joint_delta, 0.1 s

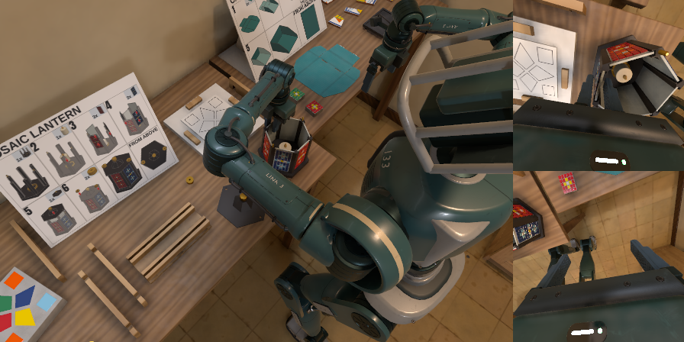R joints 101 74 -89 127 -80 98 -126, 343 -293 233, 0 0 -100, 0 -100 0, 110. L joints 91 10 -100 82 92 -80 -14, 474 -8 117, 0 0 -100, -100 -9 0, 20. Torso joints 380. Base. Camera 18 544 1039, 34 -38 -86, -67 -74 6

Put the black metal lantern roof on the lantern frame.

L521506518511515476503500 B500500500
